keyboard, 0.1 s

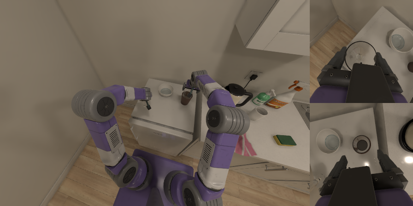R 271 584 540, 12 91 40, 96 0 -28, 94. L -90 625 513, -15 79 60, 97 0 23, 88. Camera 1659, 0 81 58, 100 0 0

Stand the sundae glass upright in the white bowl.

L> d9 r12 w8 e1 x6
